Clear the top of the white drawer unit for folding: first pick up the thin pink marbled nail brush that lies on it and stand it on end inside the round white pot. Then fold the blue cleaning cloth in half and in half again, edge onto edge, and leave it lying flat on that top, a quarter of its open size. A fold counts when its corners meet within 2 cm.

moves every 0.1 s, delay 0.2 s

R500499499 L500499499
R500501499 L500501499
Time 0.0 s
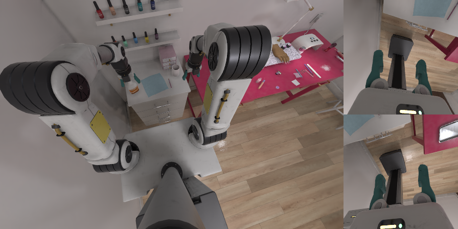C569 R531640362500600500597500526072e533544296 L446635348500600500597500526072e449546279

R500505499e500506501 L500505499e500506501
R500510499e500512500 L500511498e500512500
R500516499e500518499 L500516498e500518499
R500521499e500521501 L500521499e500521501
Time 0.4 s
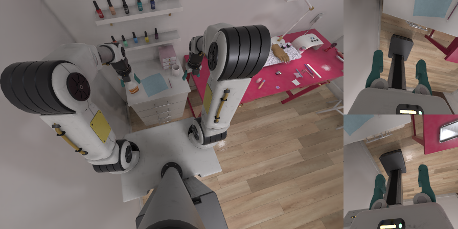C569 R531641362500600500597500526072e533544297 L446637348500600500597500526072e449546279

R500526499e499523503 L500526499e500523503
R500525499e499523502 L500525499e500523502
R500524498e499523501 L500524499e500523501
R500522498e500522500 L500521499e500522500
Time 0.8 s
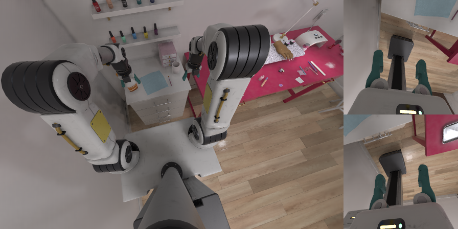C569 R529642362500600500596500527072e532543297 L445638347500600499596500527072e449545279

R500521498e500522501 L500522499e500522501
R500520499e500522500 L500520499e500522500
R500520499e500522500 L500520499e500522500
R500522499e500523501 L500521499e500522500
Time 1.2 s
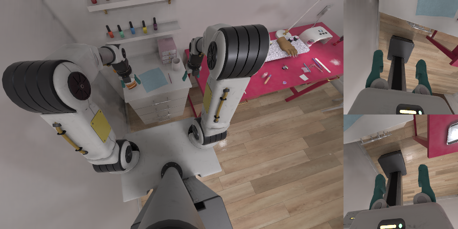C569 R529641362500600500596500527072e532542298 L445636348500600500596500527072e448544280

R500520499e500522500 L500520499e500522500
R500521499e500523500 L500521499e500523500
R499522499e500523501 L500522499e499523501
R499522499e500523501 L500523499e499523501
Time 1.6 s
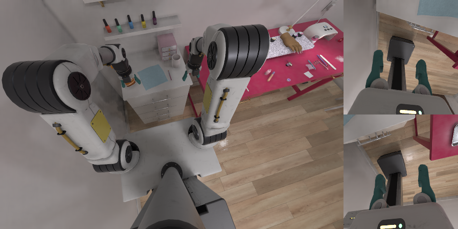C569 R529640362500600500596500527072e532541298 L444635348500600500596500526072e448543280

R500522499e500522501 L499522499e500522501
R500520499e500522500 L499520499e500522500
R500521499e500522500 L500521499e500522500
R500520499e500522500 L500521499e500522500
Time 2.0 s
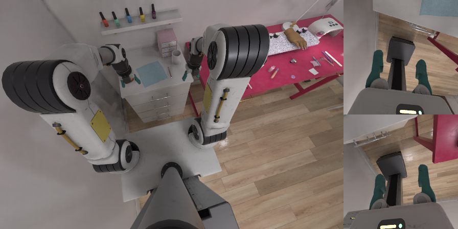C570 R530642360500600500596500528072e533543296 L445637345500600500596500528072e449545277

R500520499e500522500 L500521499e500522500
R500517499e500521498 L500517499e500521498
R500512499e500518497 L500512499e500518497
R500506499e500511498 L500506499e500511498
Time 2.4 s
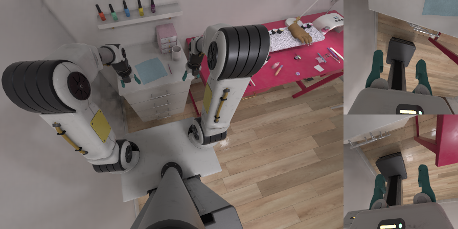C568 R531635363500600500596500528072e534536299 L446630348500600500596500527072e450538280

hold
hold
hold
hold
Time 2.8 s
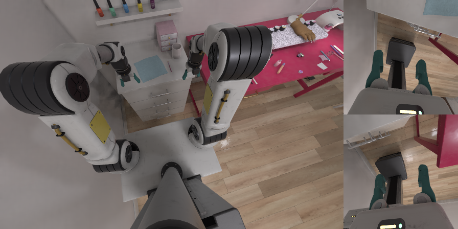C568 R530637365500600500597500526072e532541299 L445632351500600500597500525072e448543282

R499500500
R495500507501500500500
R489499514502500500495
R485500521502500501500
R482501525503500501491
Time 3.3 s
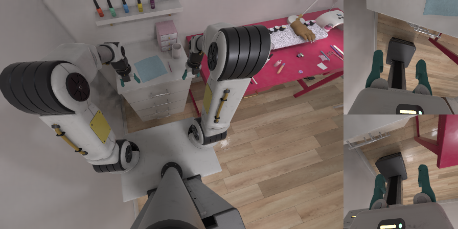C568 R529637366500600500597500526072e532541300 L445632351500600500597500525072e448543282

R481502528504500501500
R479502529504500501496
R477503530504500501500
R476504531504500501494
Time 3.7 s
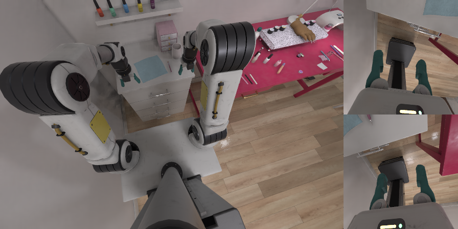C568 R523638376499600503597500526063e529544307 L445633351500600500597500525072e448543282

R477504532504500501500
R478505532504500501495
R479506531504500501500
R479507531504500501495
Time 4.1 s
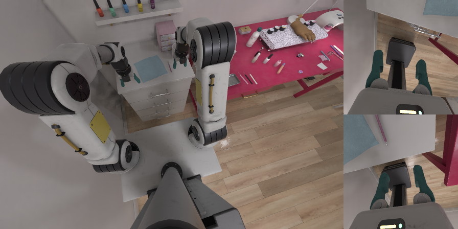C568 R513639389498600508597500526053e525550316 L445633351500600500597500525072e448543282

R481509530504500501500
R483512528504500501495
R485515525503500501500
R487517522503500501496
